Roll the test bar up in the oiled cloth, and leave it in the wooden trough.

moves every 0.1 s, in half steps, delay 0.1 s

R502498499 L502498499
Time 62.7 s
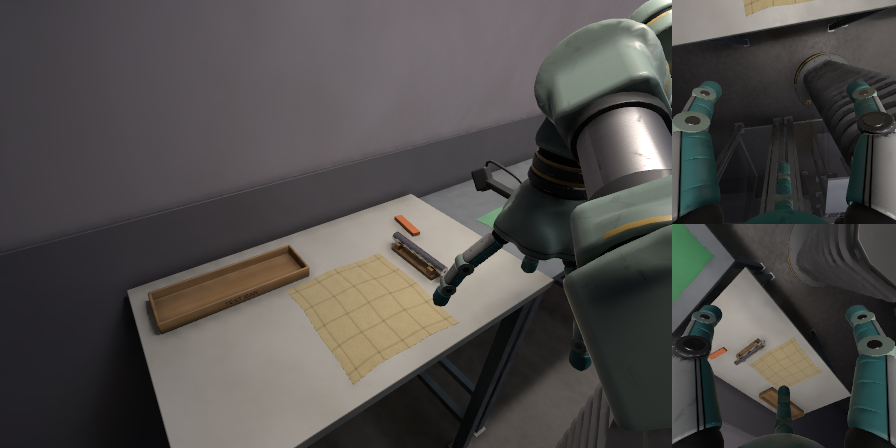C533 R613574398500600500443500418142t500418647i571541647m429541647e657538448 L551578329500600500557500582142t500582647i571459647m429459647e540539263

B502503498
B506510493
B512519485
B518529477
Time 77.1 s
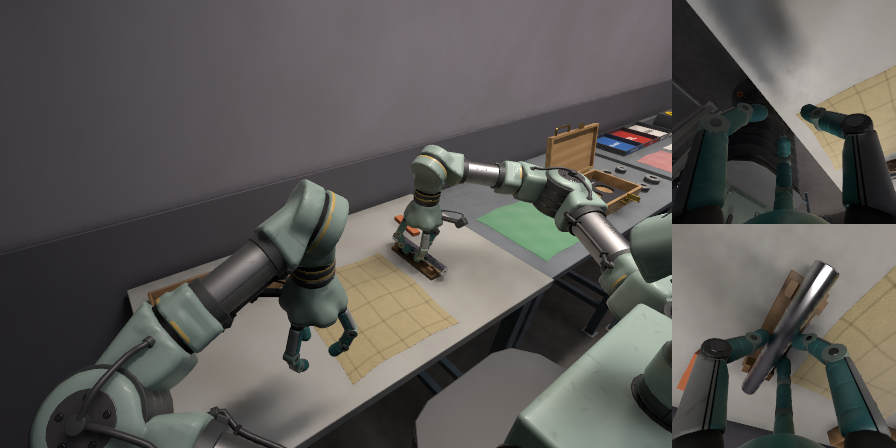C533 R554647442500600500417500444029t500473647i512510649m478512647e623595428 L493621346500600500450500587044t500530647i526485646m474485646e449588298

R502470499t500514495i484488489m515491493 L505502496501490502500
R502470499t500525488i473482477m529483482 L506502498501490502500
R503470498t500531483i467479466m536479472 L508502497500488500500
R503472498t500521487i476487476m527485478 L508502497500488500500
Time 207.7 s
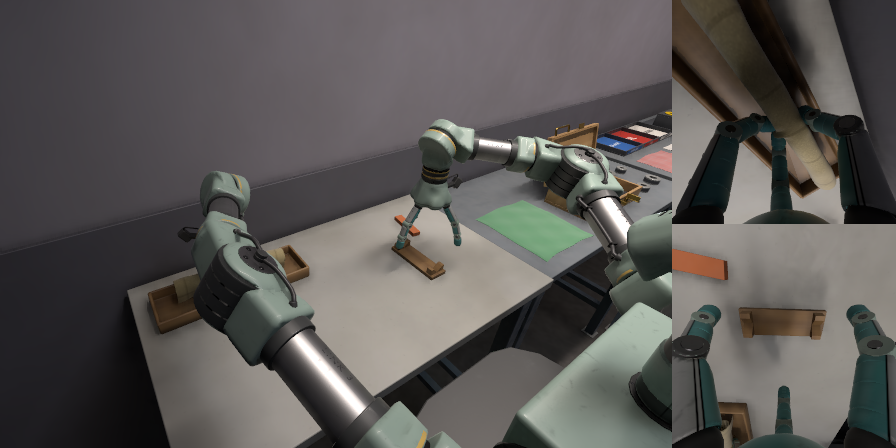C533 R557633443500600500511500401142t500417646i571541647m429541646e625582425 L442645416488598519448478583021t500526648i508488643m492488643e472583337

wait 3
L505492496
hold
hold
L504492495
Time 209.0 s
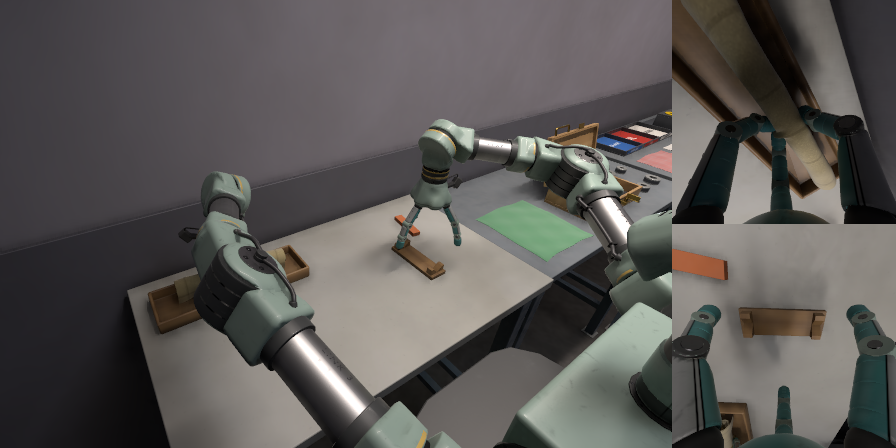C533 R557633443500600500511500401142t500417646i571541647m429541646e625582425 L442645416488598519448478583021t500526648i508488643m492488643e472583337

L503502493
L501500494
L503500493
L504500495
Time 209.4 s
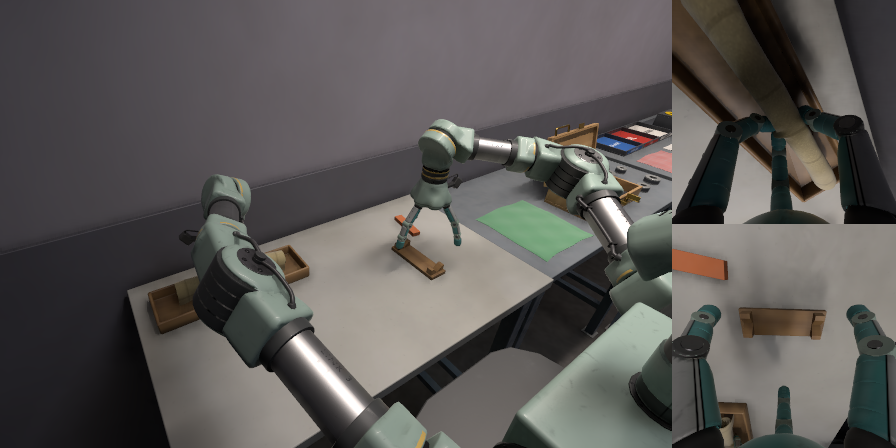C533 R557633443500600500511500401142t500417646i571541647m429541646e625582425 L442647416488598519448478583021t500526648i508488643m492488643e471583337

L504500492500500500500
L506500491
L507498490499500498500
L509498489
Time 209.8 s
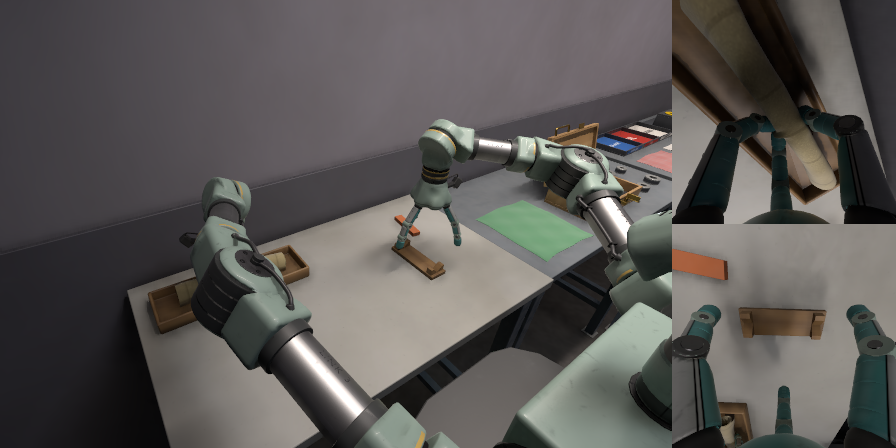C533 R557633443500600500511500401142t500417646i571541647m429541646e625582425 L442648415489598518448478583021t500526648i508488643m492488643e471584337

L508496487
L506498488497500500500
L506498488
L506498491
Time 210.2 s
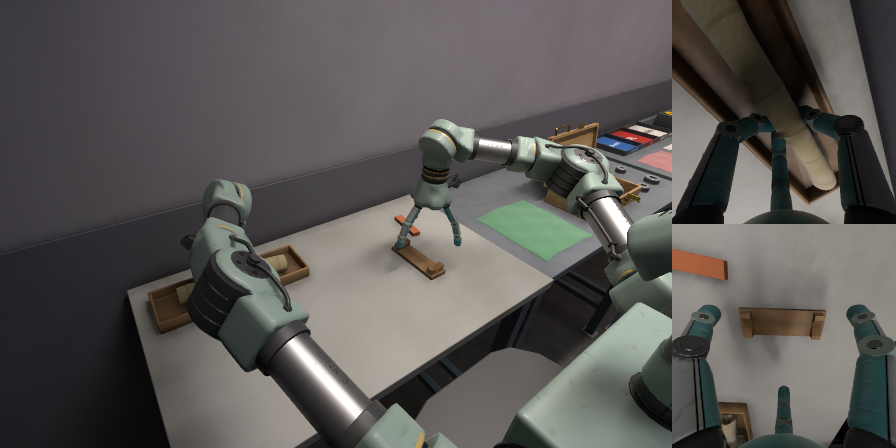C533 R557633443500600500511500401142t500417646i571541647m429541646e625582425 L443649414489598517448480583021t500526648i508488643m492488643e470583336

L507498490
L506496491500500500500
L506494491
L504494492
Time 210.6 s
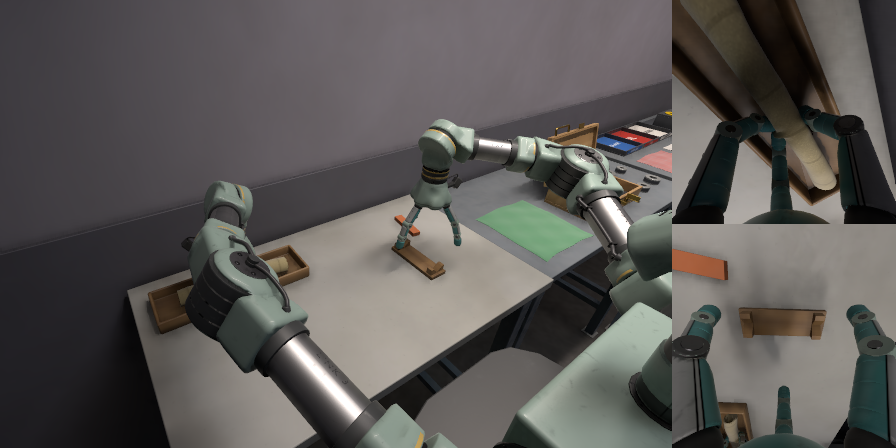C533 R557633443500600500511500401142t500417646i571541647m429541646e625582425 L444650413490598516448481583021t500526648i508488643m492488643e470583335

L505494494
L504494495500500500500
hold
hold
hold
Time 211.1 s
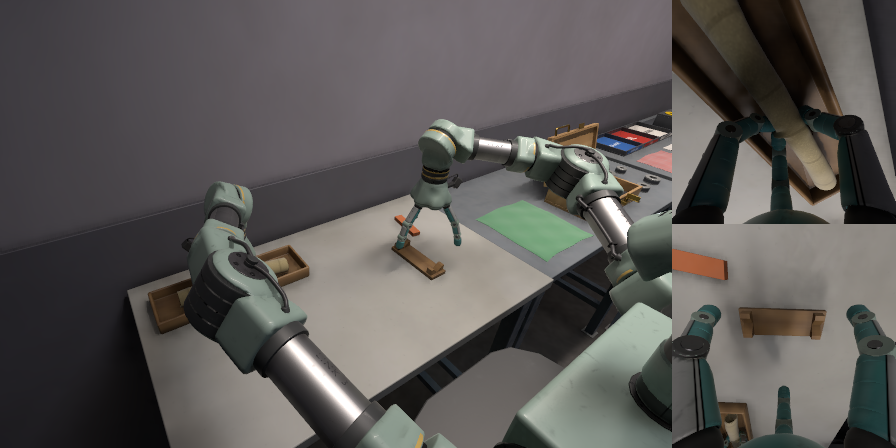C533 R557633443500600500511500401142t500417646i571541647m429541646e625582425 L444650413490598516448481583020t500526648i508488643m492488643e470583335

L502494496500500500500
hold
L502496496497500500500
L505496496
L505496496
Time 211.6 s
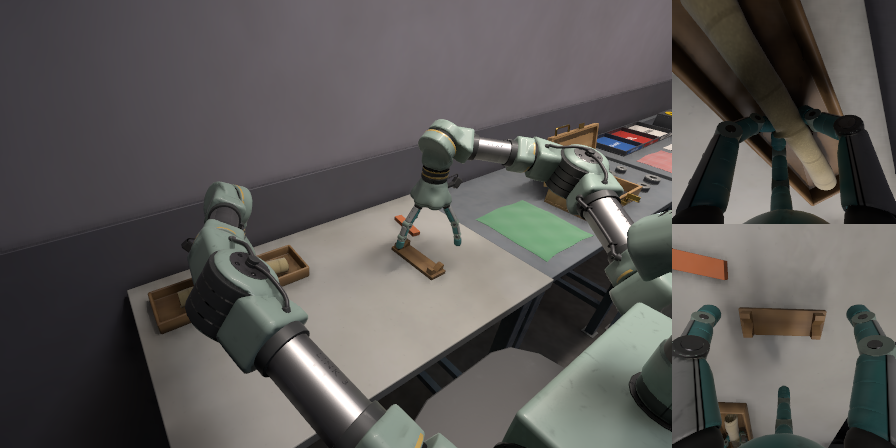C533 R557633443500600500511500401142t500417646i571541647m429541646e625582425 L444650413490598516448482583021t500526648i508488643m492488643e470584336

hold
hold
hold
L502498496500500500500t500465481i475519479m524519480
Lt500477489i488511491m512511491
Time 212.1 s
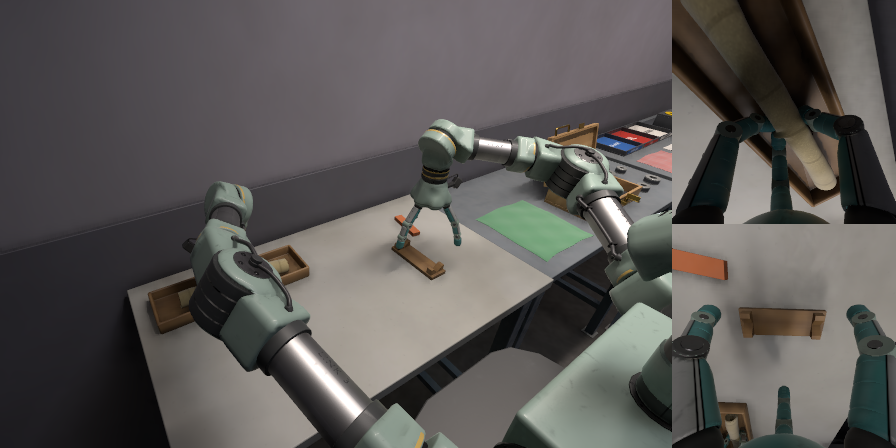C533 R557633443500600500511500401142t500417646i571541647m429541646e625582425 L444651413491598515448483583021t500526648i508488643m492488643e470584336

Lt500493497i505501501m495501501
Lt500499499i513500503m488498503
Lt500500499i515502503m484502504
Li512499502m488500502
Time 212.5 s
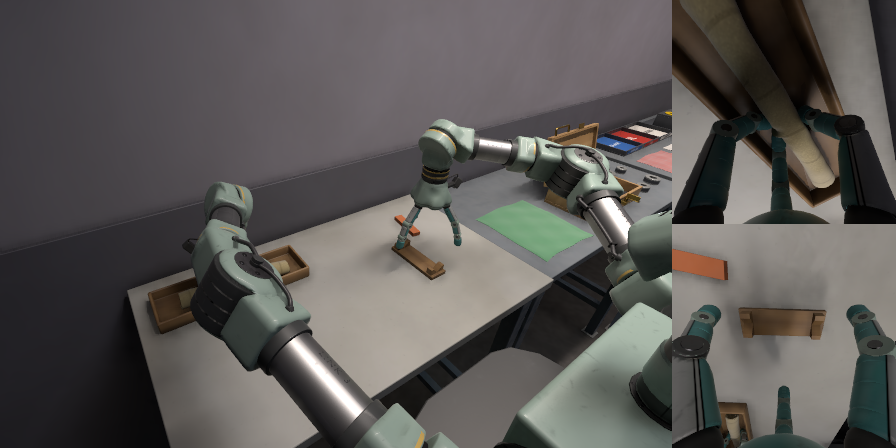C533 R557633443500600500511500401142t500417646i571541647m429541646e625582425 L444651413491599514448483583032t500527648i517486646m483485646e471584337

Lt500498498i510502501m490502501
Lt500497498i507502501m492503501
Lt500496498i505503501
Lt500493497i495505498m504505498
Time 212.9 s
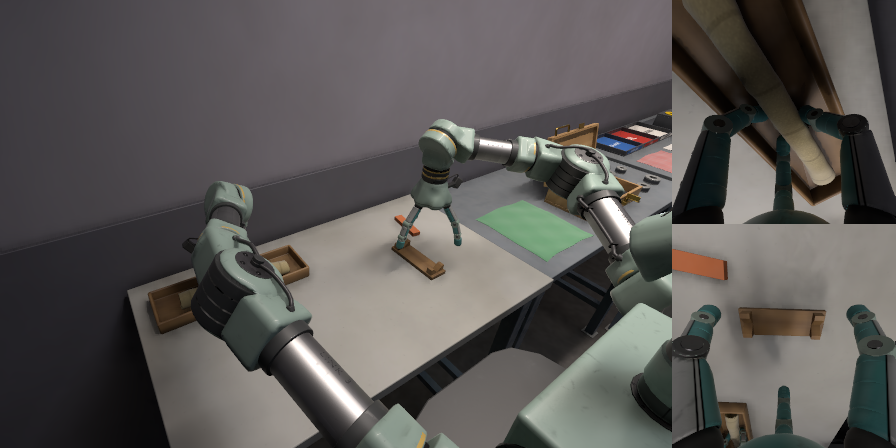C533 R557633443500600500511500401142t500417646i571541647m429541646e625582425 L445650413491599514448483583039t500528647i524486647m476486646e471584337

Lt500485495i484510493m516510493
Lt500477490i474516485m526516485
Lt500474488i474517483m527517483
Lt500476490i483514489m517514489
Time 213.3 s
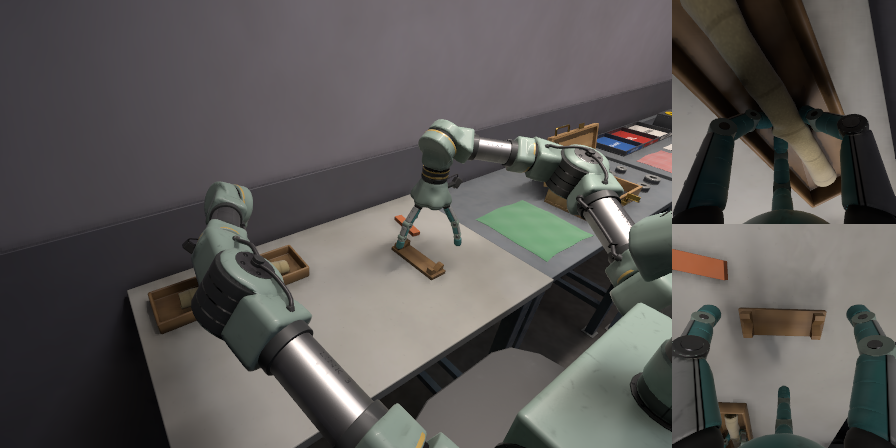C533 R557633443500600500511500401142t500417646i571541647m429541646e625582425 L444651413491599514448483583025t500527647i512487643m488488642e471585337

Lt500482494i494509497m505509497
Lt500488496i502506501m498506501
Lt500489496i504505501m496505501
L502494496t500492497i505504501m495504501
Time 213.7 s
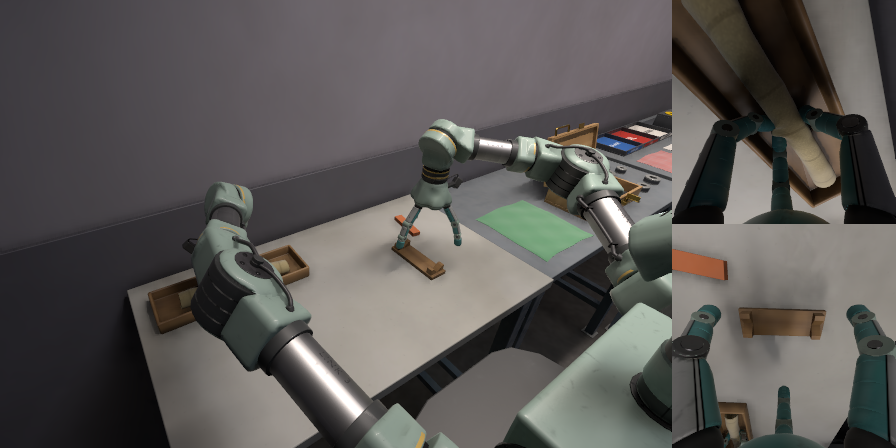C533 R557633443500600500511500401142t500417646i571541647m429541646e625582425 L444651413491599514448483583025t500527647i511487643m489487643e471585337

Lt500498499i509501502m491501502
L500494497t500503499i513498502m488498502
Lt500504499i512498502m488498502
Li510498502m490498502
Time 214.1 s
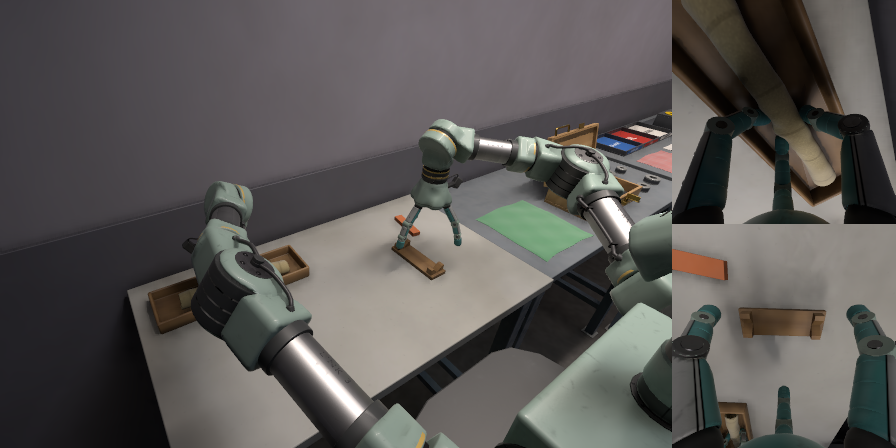C533 R557633443500600500511500401142t500417646i571541647m429541646e625582425 L444650413491599514448483583037t500529647i521486646m479486646e471584337

Li506499501
Li502500500m499500500
Li499500500
hold
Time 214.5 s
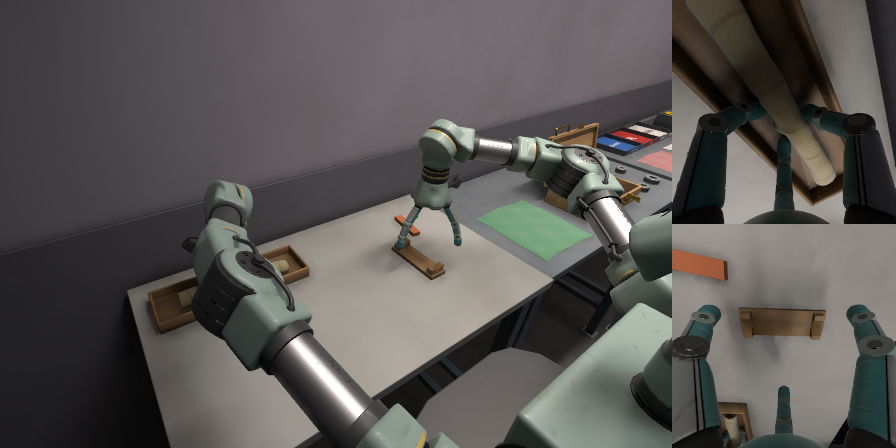C533 R557633443500600500511500401142t500417646i571541647m429541646e625582425 L444650413491599514448483583047t500532646i528485647m473485647e471584337

Lt500498500i496502499m504502499
Lt500494498i491505497m509505497
Lt500490497i487507495m514508495
Lt500493498i492505497m509505497
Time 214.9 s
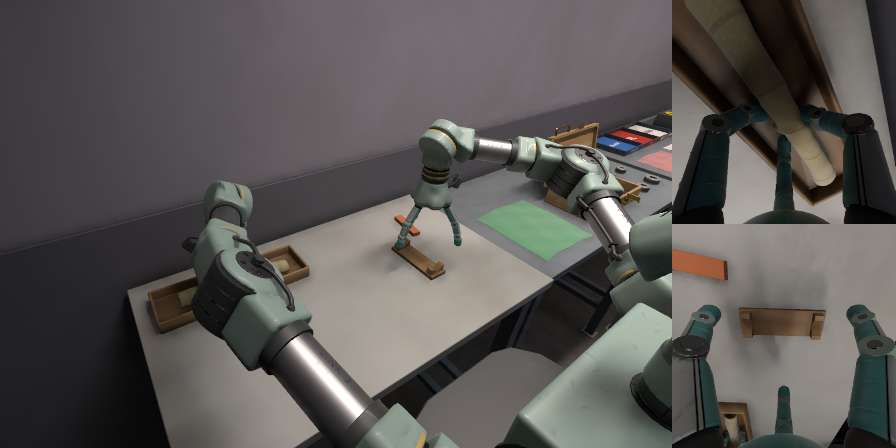C533 R557633443500600500511500401142t500417646i571541647m429541646e625582425 L444650413491599514448483583038t500529646i522487645m478487645e471584337

Lt500495499i497502499m503503499
L504496495t500496499i501501500m500501500
Lt500498500i504499501m496499501
L502494496t500504500i509496502m491496502
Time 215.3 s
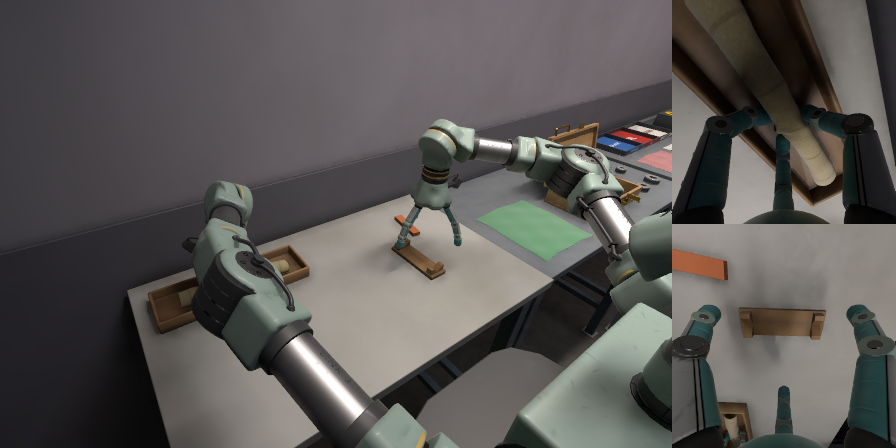C533 R557633443500600500511500401142t500417646i571541647m429541646e625582425 L444650413491598514448483583034t500530646i519487644m481488645e471584337

L502492496t500507501i512494502m488494502
L502492496t500507500
hold
Lt500501500m497499500
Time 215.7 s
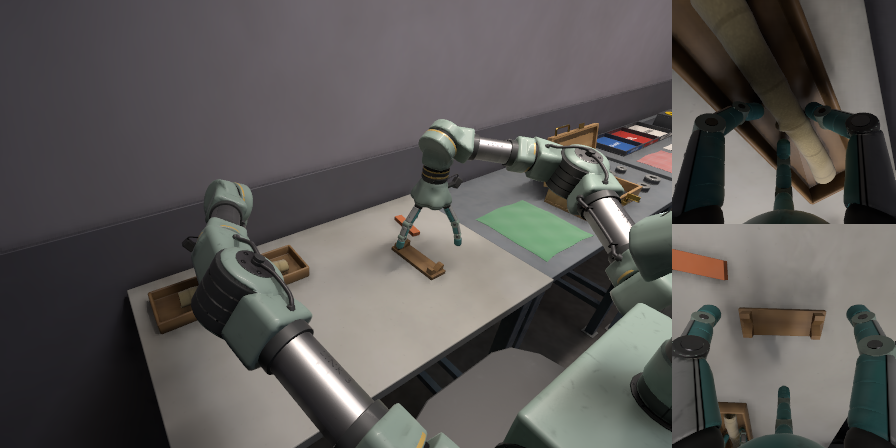C533 R557633443500600500511500401142t500417646i571541647m429541646e625582425 L444650413491599514448483583055t500537646i530482646m470482647e471584337

hold
hold
L502492496
L502486496
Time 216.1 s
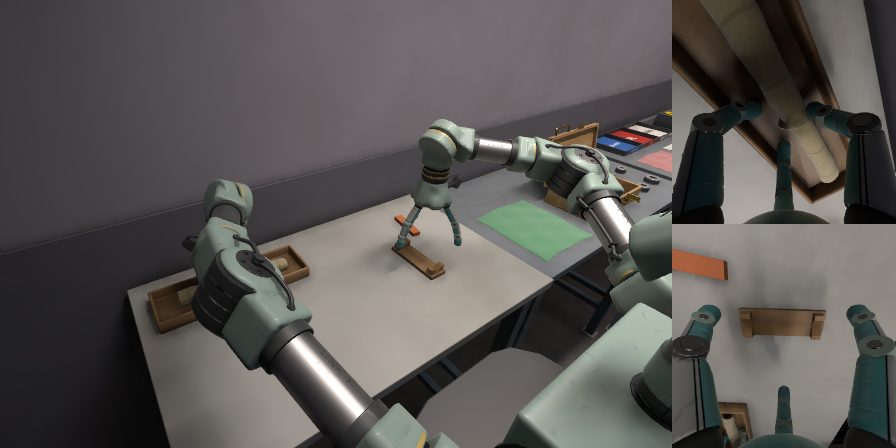C533 R557633443500600500511500401142t500417646i571541647m429541646e625582425 L444650413491599514448483583057t500537647i531481646m468482647e471584337

L502480496
L502476496
L500474497
L500472497503500500500
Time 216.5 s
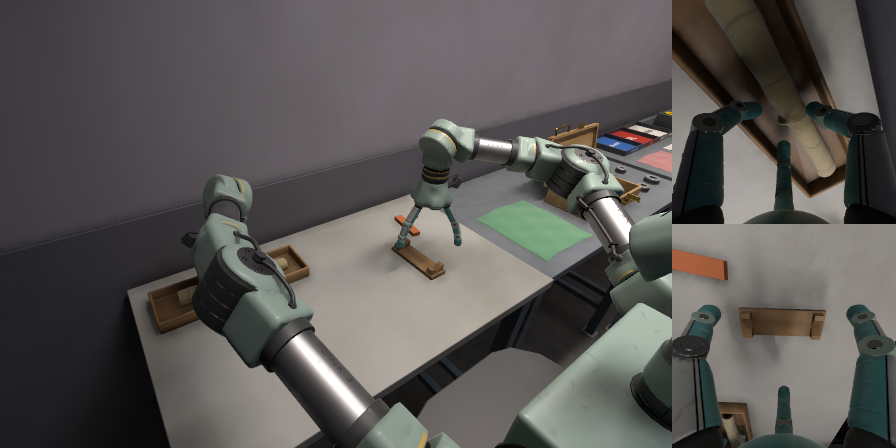C533 R557633443500600500511500401142t500417646i571541647m429541646e625582425 L444647413491598515448483583057t500537647i532481646m468482647e471583337

L500470497504500502500
L504470495
L504470495504500502500
L505472494
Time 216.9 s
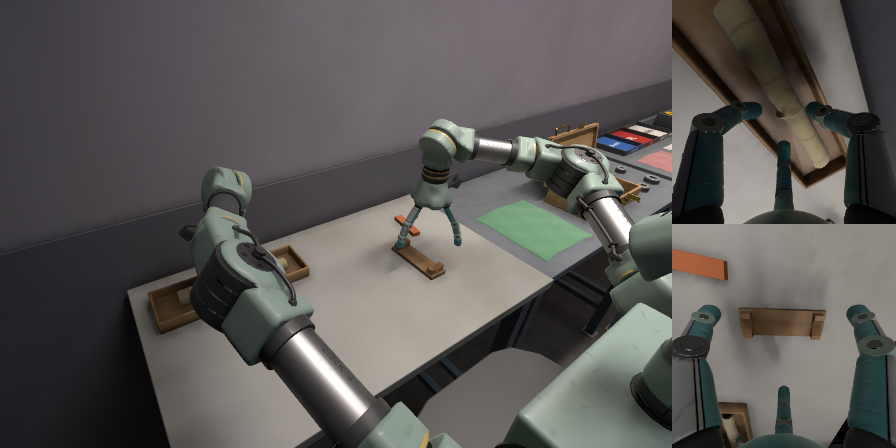C533 R557633443500600500511500401142t500417646i571541647m429541646e625582425 L444642413490598516448481583057t500537647i532481646m468482647e472580336

L503476493
L503480493501500502500
L503486493
hold
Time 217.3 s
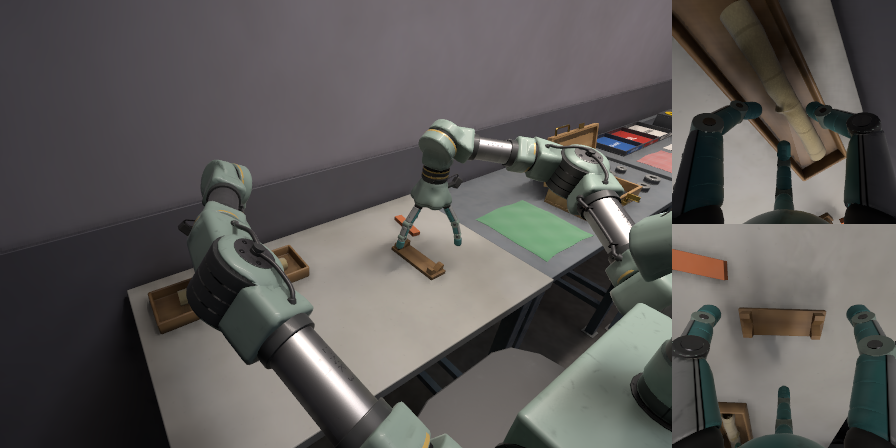C533 R557633443500600500511500401142t500417646i571541647m429541646e625582425 L445638413489598517448480583057t500537647i532481646m468482647e471578335

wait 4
L500498497
L500500497
hold
hold
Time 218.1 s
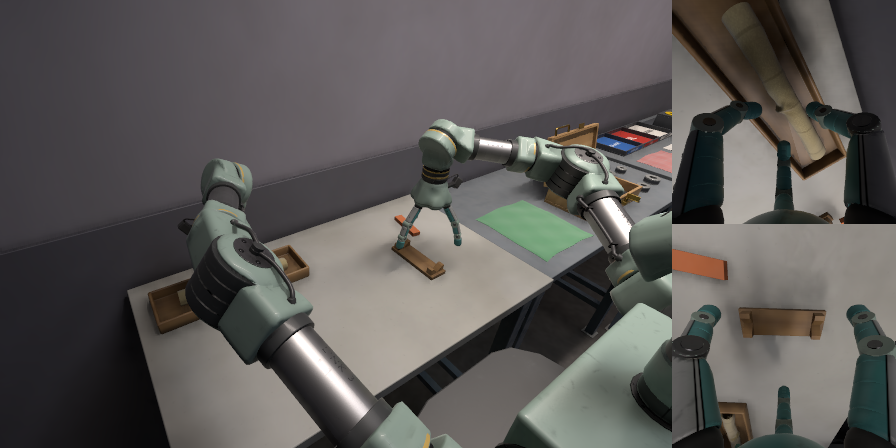C533 R557633443500600500511500401142t500417646i571541647m429541646e625582425 L445638413489598517448479583057t500537647i532481646m468482647e471577334

hold
L505488494t500504500i504498500m496498500
L507480490503500500500t500513500i511494500m489494500
L510470483t500520500i518490500m482490500
L514468478504500502500t500525500i522487500m478487500e495472479
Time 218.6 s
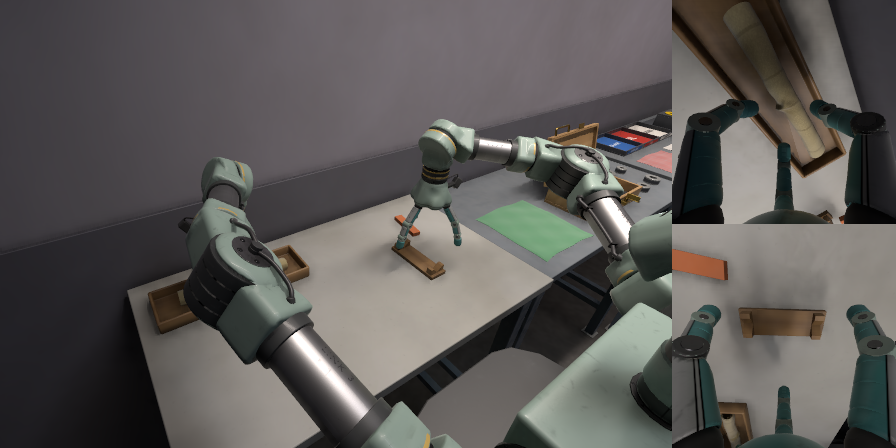C533 R557633443500600500511500401142t500417646i571541647m429541646e625582425 L445636412489598518448479583079t500549647i541476647m459476647e471575332

L516464474t500526500i524486500m476486500
L520464470504500502500t500524500i523487500m477487500
L522462469t500514500m485491499
L525462467t500508500
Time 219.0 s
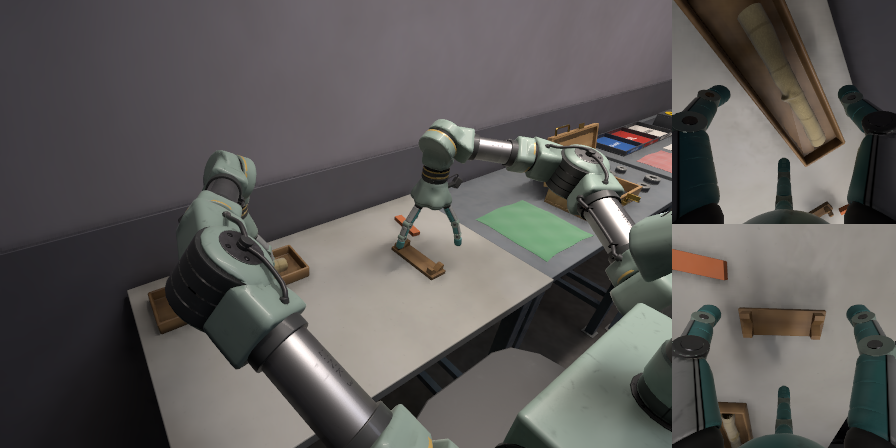C533 R557633443500600500511500401142t500417646i571541647m429541646e625582425 L448631408488597520448476582139t500577647i567461647m433461647e470570328

L526464461t500505499
L527466458500500500500t500502500
L527466456
L529466454t500499500
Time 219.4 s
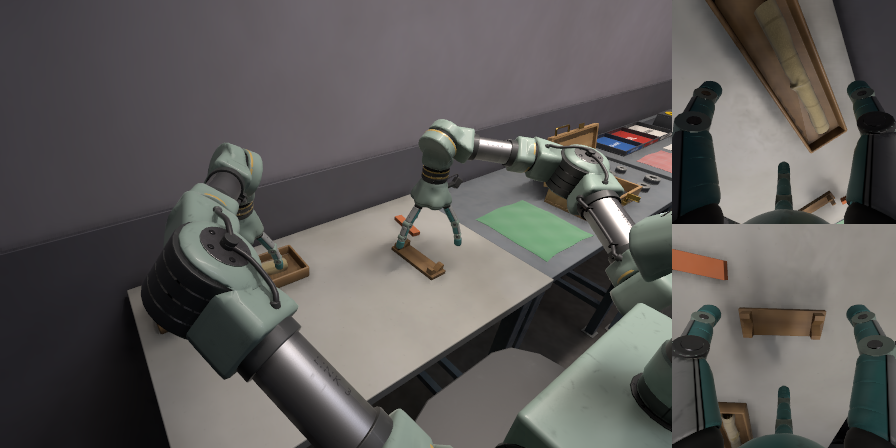C533 R557633443500600500511500401142t500417646i571541647m429541646e625582425 L452625403487597521448476582142t500583647i571459647m429459646e468564321

L529468454
L527472456
L525476457
L525482460
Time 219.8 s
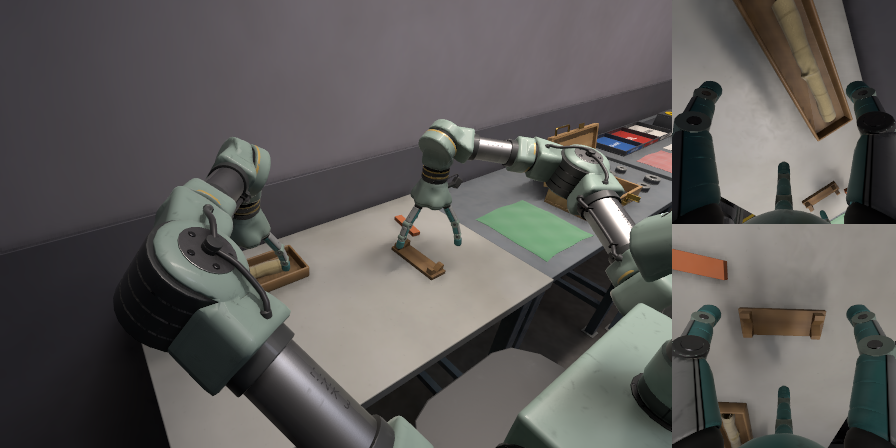C533 R557633443500600500511500401142t500417646i571541647m429541646e625582425 L457620395487597521448476582142t500582647i571459647m429459646e467558312

L523484466
L520488473
L514492482
hold
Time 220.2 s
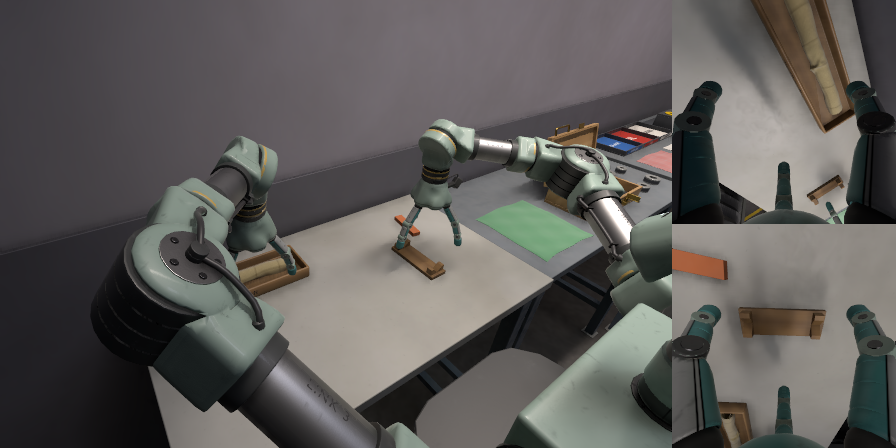C533 R557633443500600500511500401142t500417646i571541647m429541646e625582425 L460619390487597521448476582142t500582647i571459647m429459646e466556308

L504496495
hold
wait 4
L500496500
hold
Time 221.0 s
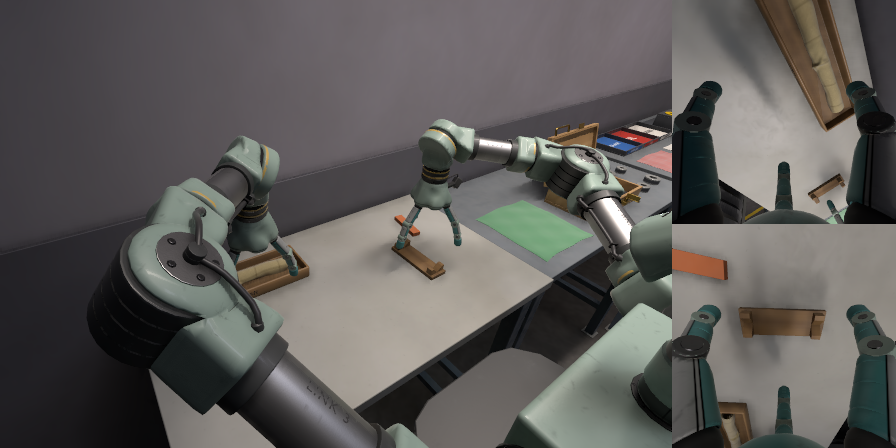C533 R557633443500600500511500401142t500417646i571541647m429541646e625582425 L461618390487597520448476582142t500582647i571459647m429459646e466556307

hold
hold
hold
hold
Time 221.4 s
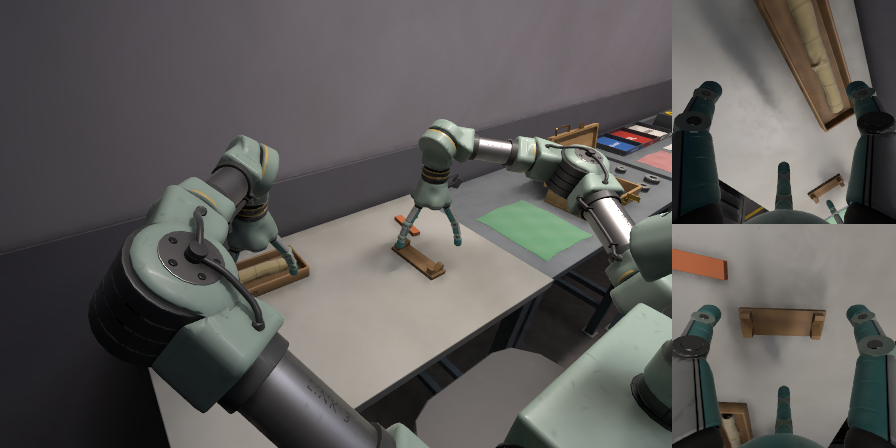C533 R557633443500600500511500401142t500417646i571541647m429541646e625582425 L461618390487597520448476582142t500582647i571459647m429459646e466556307

hold
hold
hold
hold
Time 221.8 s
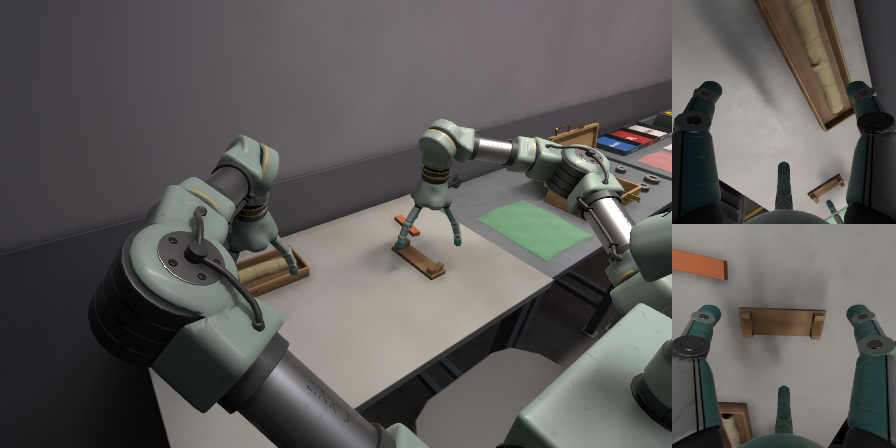C533 R557633443500600500511500401142t500417646i571541647m429541646e625582425 L461618390487597520448476582142t500582647i571459647m429459646e466556307

done
